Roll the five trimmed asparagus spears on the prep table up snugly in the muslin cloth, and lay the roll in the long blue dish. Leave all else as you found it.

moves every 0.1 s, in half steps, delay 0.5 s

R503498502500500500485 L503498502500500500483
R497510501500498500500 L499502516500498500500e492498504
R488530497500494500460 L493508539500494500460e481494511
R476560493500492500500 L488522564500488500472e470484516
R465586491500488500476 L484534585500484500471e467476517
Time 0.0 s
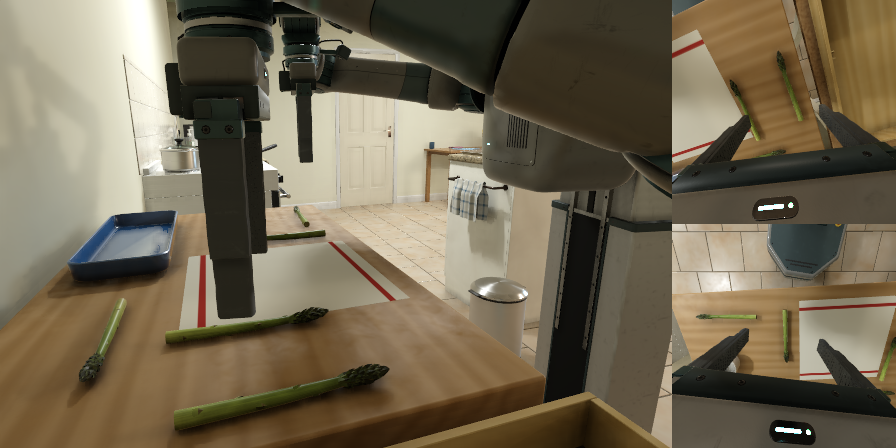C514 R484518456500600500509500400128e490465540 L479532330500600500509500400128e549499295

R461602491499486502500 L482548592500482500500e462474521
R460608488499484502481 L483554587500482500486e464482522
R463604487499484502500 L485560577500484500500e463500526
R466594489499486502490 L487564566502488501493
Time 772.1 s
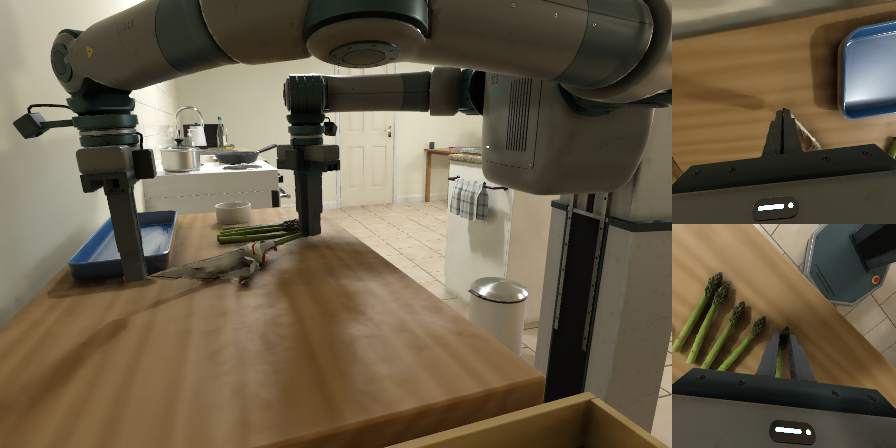C514 R486554445500600500576500434018e486480530 L431550377503600501471500596002e506474340

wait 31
R505498503 L501498498
R507498504 L501498496
R508496506 L497498493
R510496507 L496496492
R509496508 L496498492
R511498509 L497498493
R511498509 L496498492
R511498509 L496496492
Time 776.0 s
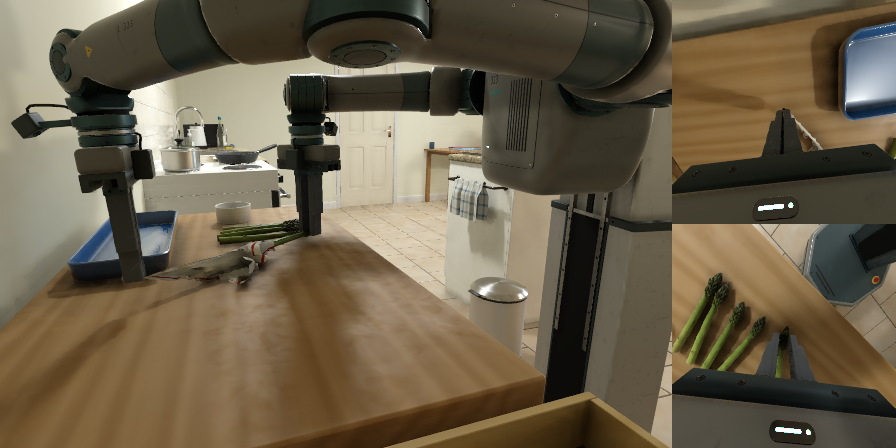C514 R486554445500600500576500434018e486480530 L430550376503600501471500596002e506474340

R511496509 L495496489
R511496509 L495498489
R511496509 L495498489
R511498509 L495498489
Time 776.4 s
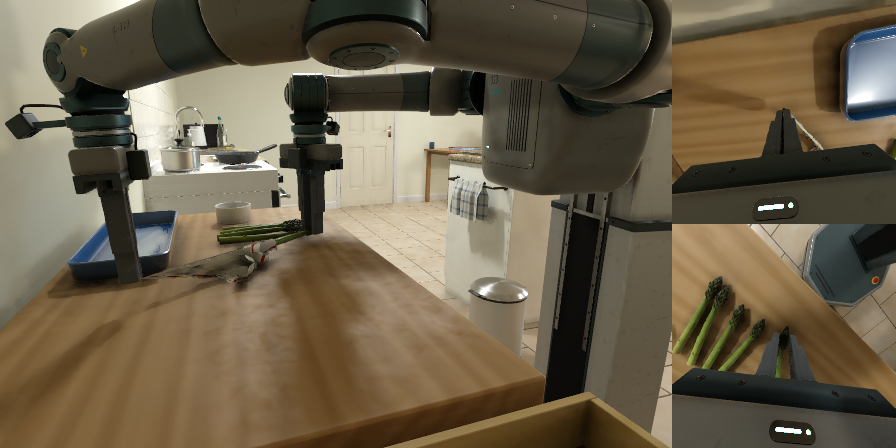C514 R487554446500600499576500434018e487480531 L430550375504600502471499596002e506474340

R511498512 L495496489
R511498512 L495496489
R511498512 L494496491
R511498509 L494498491
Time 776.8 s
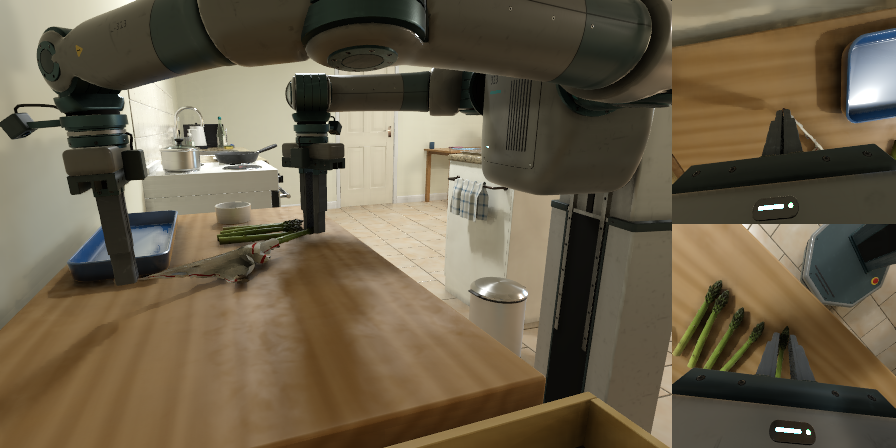C514 R488553447500600499575500434018e487480532 L429550374504600502471499596002e505475340

R509498508 L496498495
R507496507 L497498493
R508496506 L497498493
R510496507 L497498493
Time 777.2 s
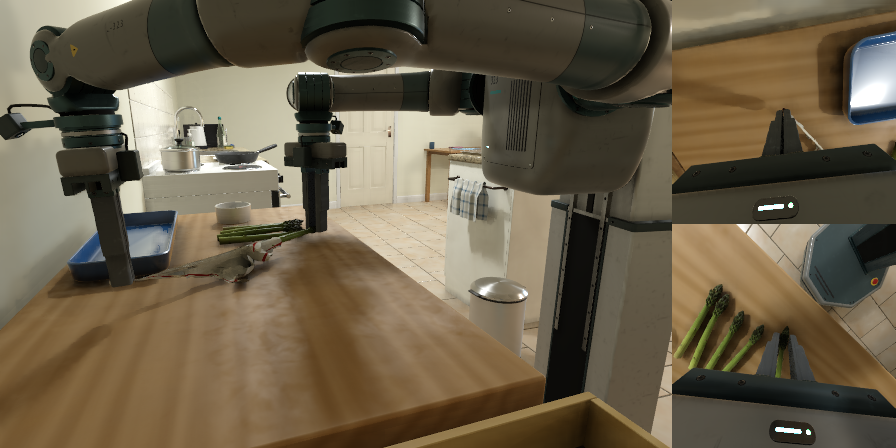C514 R489553449500600499575500434018e487480534 L428550373504600502471499596002e505475341

R510498507 L497498493
R509498508 L496498492
R509496508 L496498492
R509496508 L497498493
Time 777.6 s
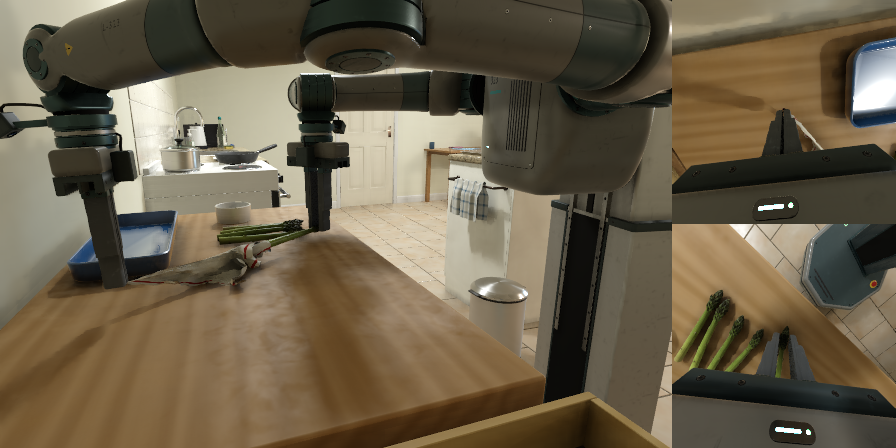C514 R490553450500600500576500434018e487480535 L427550371503600501471500596002e505475341

hold
hold
hold
hold
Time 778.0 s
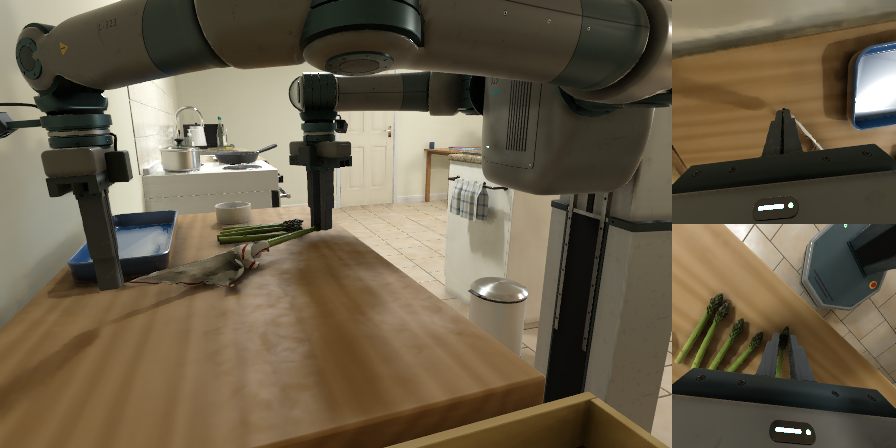C514 R491553451500600500576500434018e488480536 L426550370503600501471500596002e505475342

hold
hold
hold
hold
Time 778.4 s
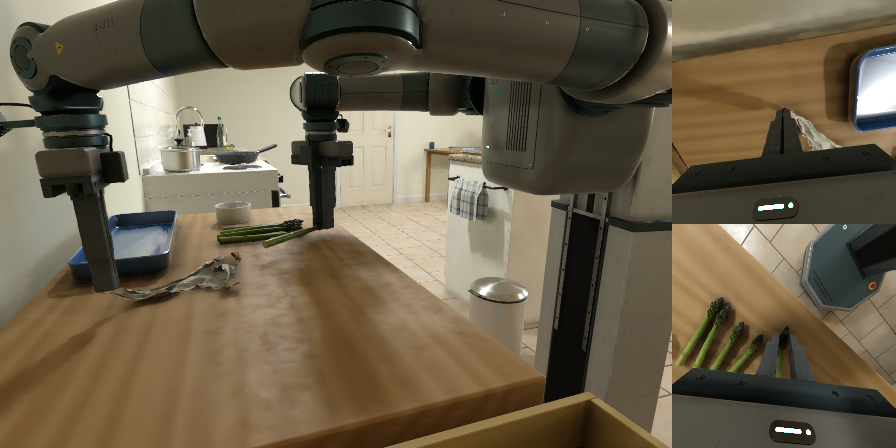C514 R492553452500600500575500434018e488479537 L425550369503600501471500596002e504476342

R498496499500510500500
R497494498500520500500
R492494497500528500500
R489494498500530500500
R489494498500530500500
R491494496500530500500e498494492
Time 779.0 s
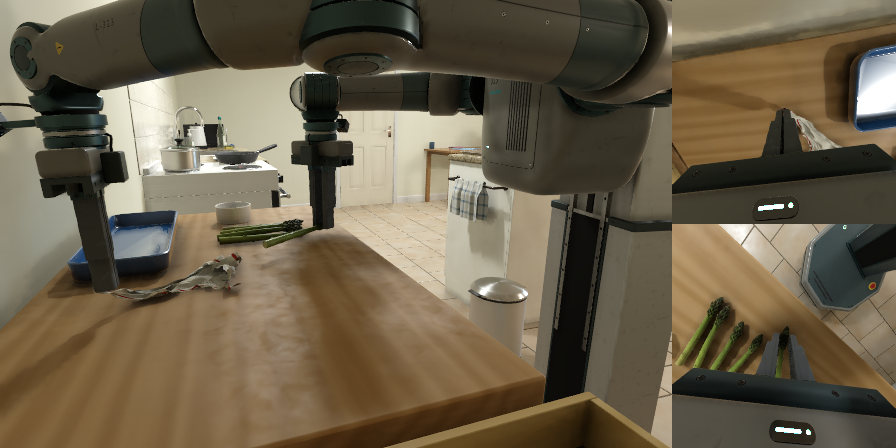C514 R492553452500600500575500434018e488479536 L425550369503600501471500596002e504476342

R489496495500530500500
R489498495499528502500
R486502496499528502500
R483504496500526500500
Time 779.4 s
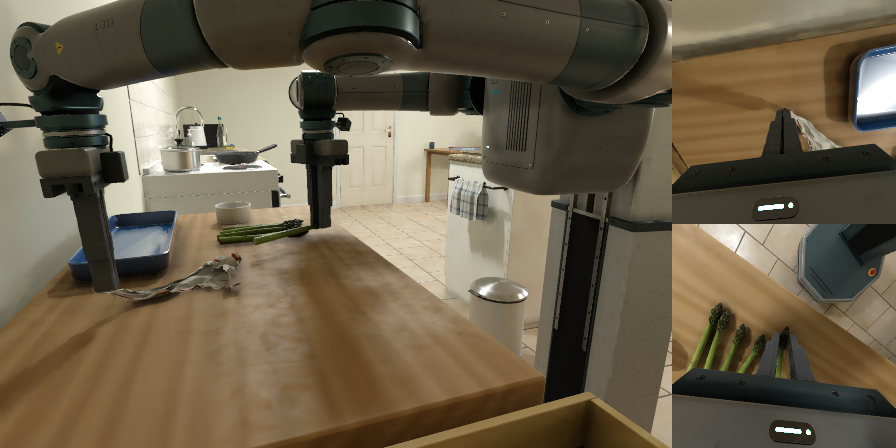C514 R491552451501600500564500423018e488479536 L425550369503600501471500596002e504476342

R482506498500526500500
R481508497500526500500
R483510496501526503500
R488510497502524501500
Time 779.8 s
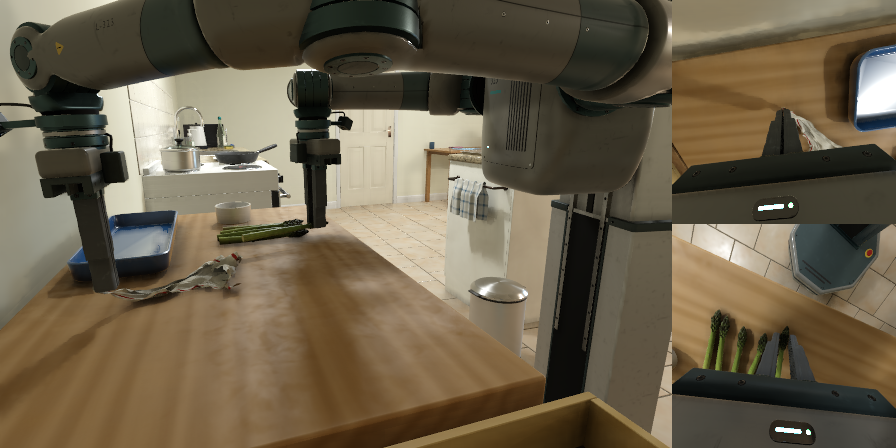C514 R488552450500600500550500413018e488478535 L425550369503600501471500596002e504476342

R489510498500516500500
R491510499
R496510499
R497510501
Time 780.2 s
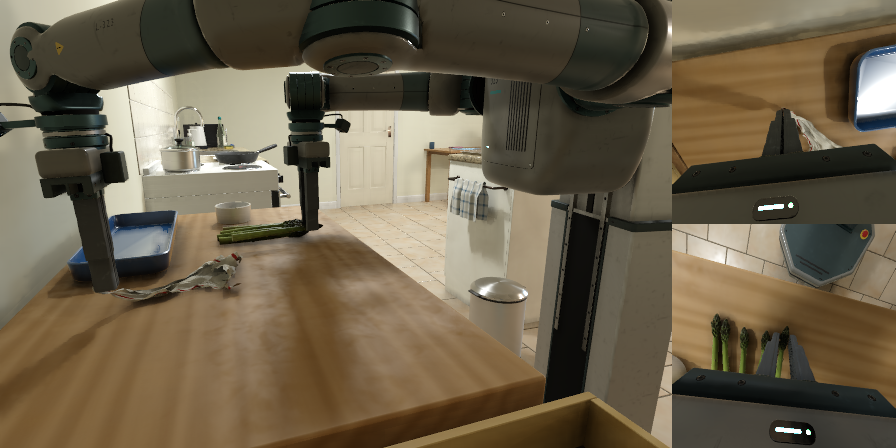C514 R485553450501600500536500407018e487479535 L425550369503600501471500596002e504476342

R500510500
R500510500
hold
hold
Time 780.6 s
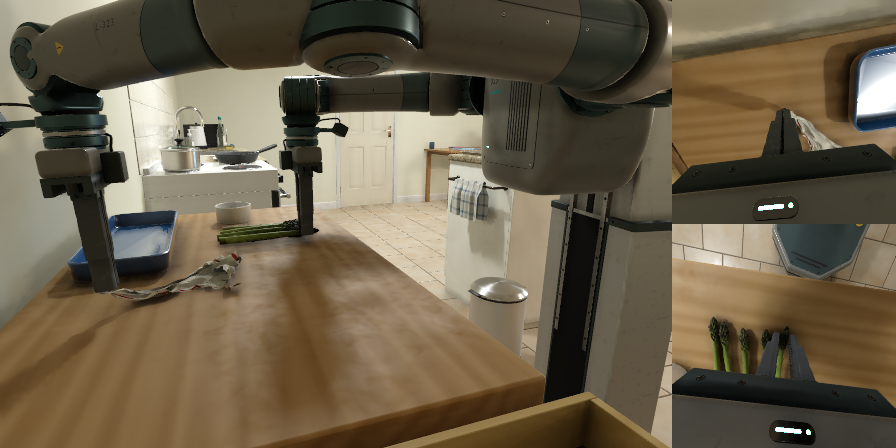C514 R483555449501600500528500404018e487481534 L425550369503600501471500596002e504476342

hold
hold
R502500501500502500490
R502502501500502500514
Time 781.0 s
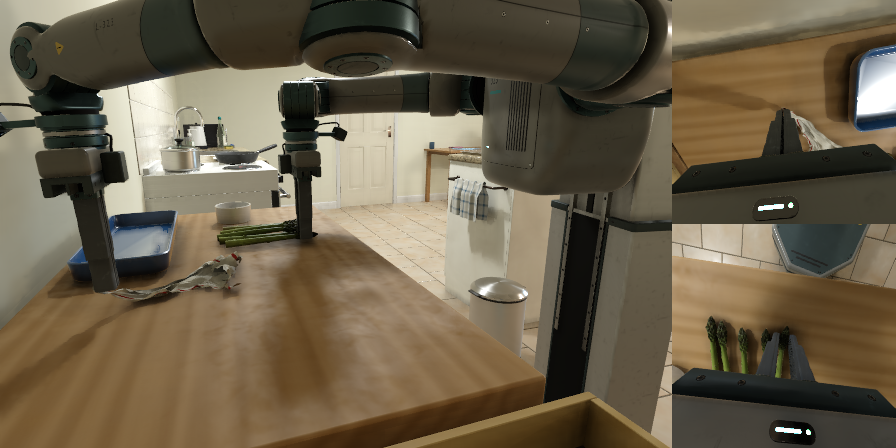C514 R483557449500600500528500404018e487482534 L425550369503600501471500596002e504476342

R502502501500500500506
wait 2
R503496499
R503484499
R502472501
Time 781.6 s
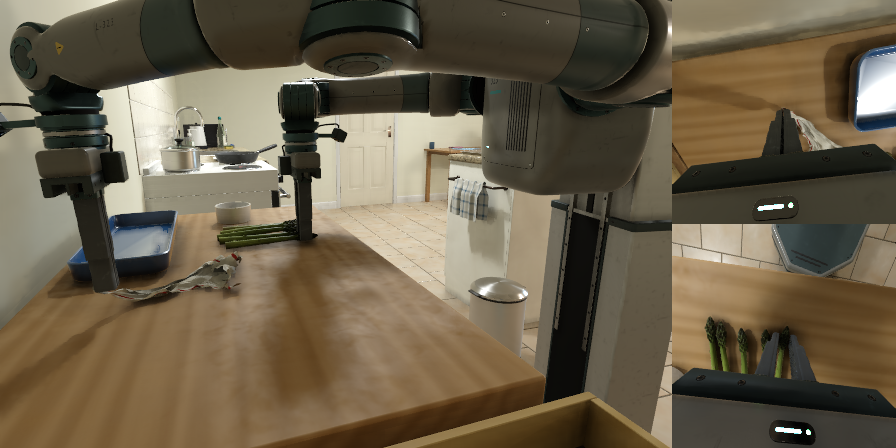C514 R482558449501600500527500404032e487482534 L425550369503600501471500596002e504476342

R502462501500500500505
R502460501
R502460504502500501497
R502462504
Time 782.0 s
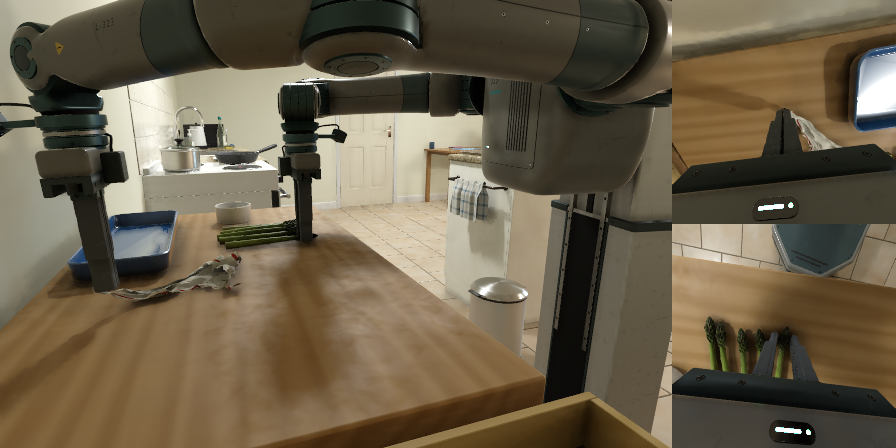C514 R482558449501600500527500404024e487483534 L425550369503600501471500596002e504476342

R503472502
R502484501
hold
hold
